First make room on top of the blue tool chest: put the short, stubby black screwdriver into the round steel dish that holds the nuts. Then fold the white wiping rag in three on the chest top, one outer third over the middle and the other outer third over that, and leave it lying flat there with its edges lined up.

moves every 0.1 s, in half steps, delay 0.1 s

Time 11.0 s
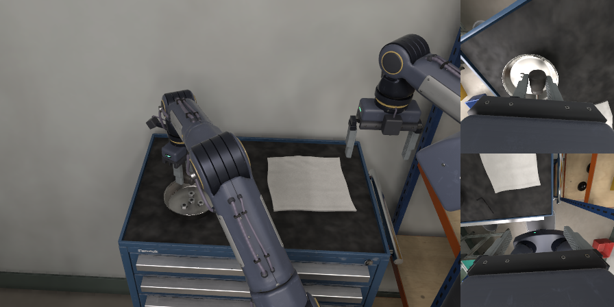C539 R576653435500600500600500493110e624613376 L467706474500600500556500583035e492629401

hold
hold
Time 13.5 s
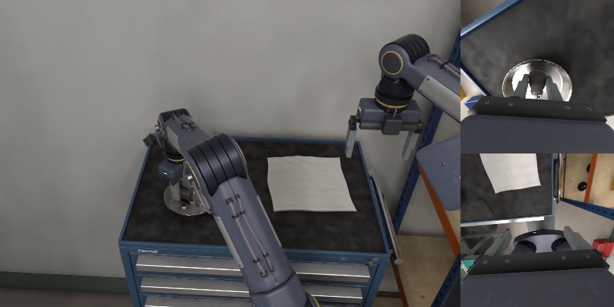C539 R576653435500600500600500493110e624613376 L465716471500600500555500584035e491630402

hold
hold
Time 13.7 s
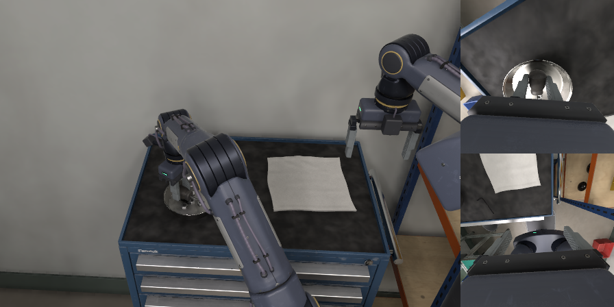C539 R576653435500600500600500493110e624613376 L465716471500600500555500584035e491630402

hold
hold
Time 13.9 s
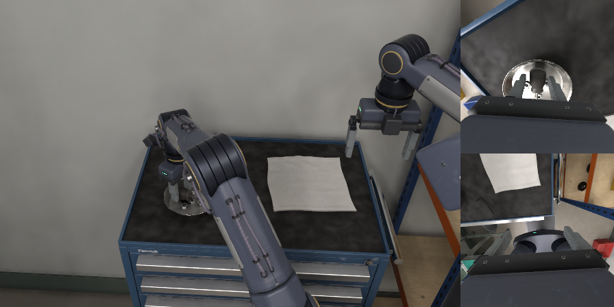C539 R576653435500600500600500493110e624613376 L465716471500600500555500584052e491630402

hold
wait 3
R503512504500490500495 L502452498500506502500
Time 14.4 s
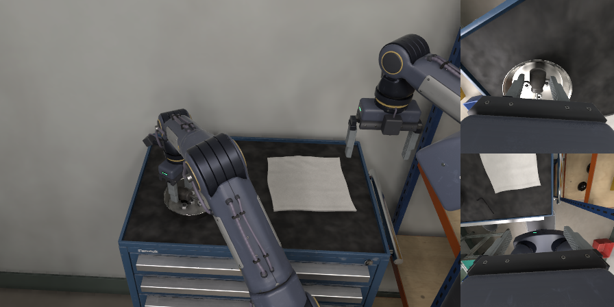C539 R576653435500600500600500493110e624613376 L465716471500600500555500584052e491630402

R503526510500478500490 L504412497500512502497
R504532512500474500500 L516414496500524500500
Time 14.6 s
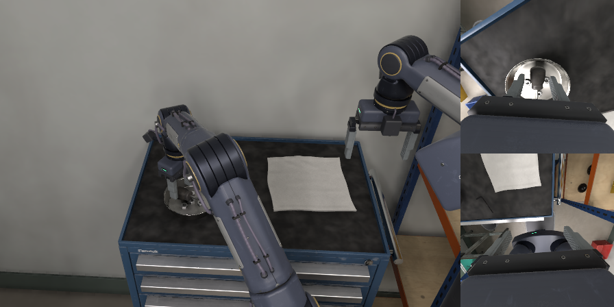C539 R576655436500600500600500498110e624613376 L465710471499600500557500582052e491629401

R503530510502474500484 L529450494498534500500
R502530512502472500500 L533474493500538500500
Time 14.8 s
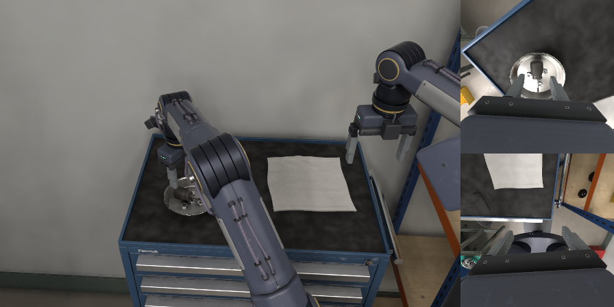C539 R576658438500600500600500508095e625613377 L467702471500600500565500576052e492627398

R502530512500474500495 L535490493500538500500
R502530512500474500500 L539498492500538500495
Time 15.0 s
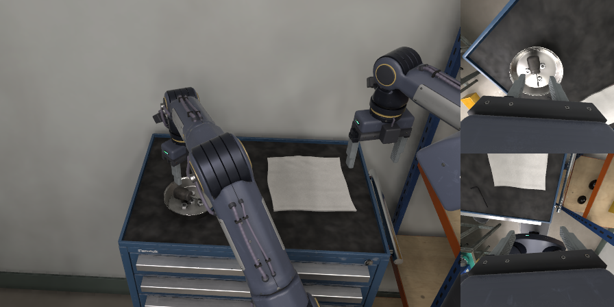C539 R576662439501600500598499520089e625613379 L471700470499600500577500564049e493625396

R502530512502474500495 L543500491500540502492
R504530512502474500500 L543500491500540502500
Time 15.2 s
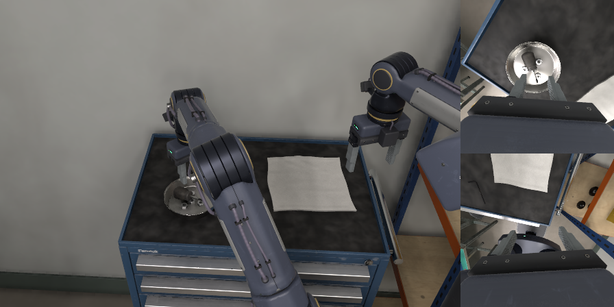C539 R576666441501600501596499530084e625614380 L476701470499600500586501551041e494624395

R504530512500474500494 L541500492500538500497
R502530512500474500500 L541500492500536500500
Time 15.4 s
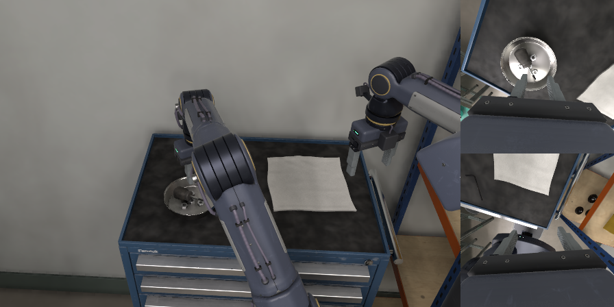C539 R576669442501600501592499538078e625614381 L480701469499600500592501539038e494623393

R502532512500472500495 L543502491500538500496
R502530512502472500500 L543502491500540500500
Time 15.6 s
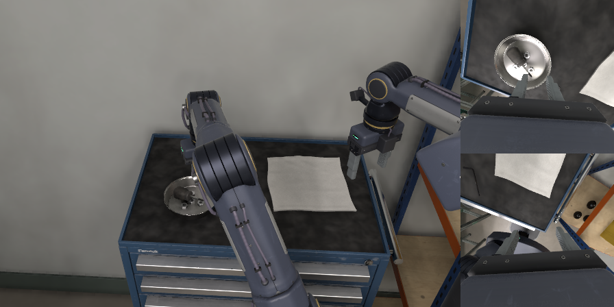C539 R576673444501600501588499548073e625615382 L484701468499600501597501526034e495622392

R504530512502474500495 L543500491500540500497
R504530512500474500500 L541500492500538502500
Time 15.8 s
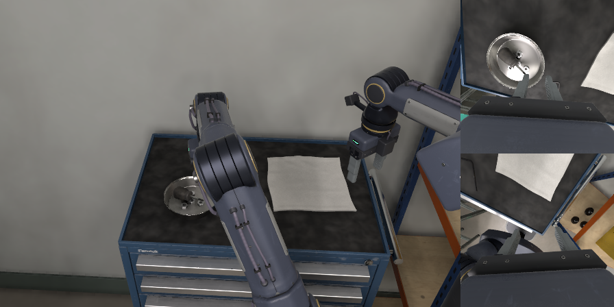C539 R576675445501600501584498554068e625615383 L488701468499600501599501514031e495622392

R502530512500474500495 L541500492500538502497
R502532512500474500500 L541502492500538500500
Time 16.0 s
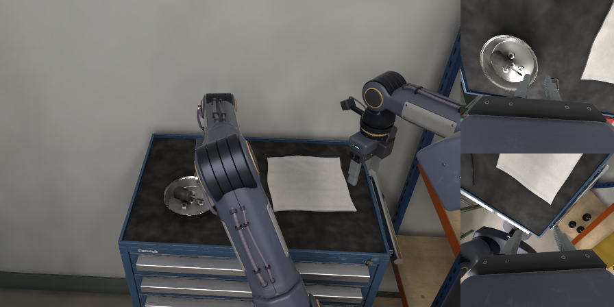C539 R577678447501600501578499562063e625616385 L492702467498600501600502500028e496622391

R502530512502474500494 L539502492500538500497
R504530512502474500500 L539502492500538500500
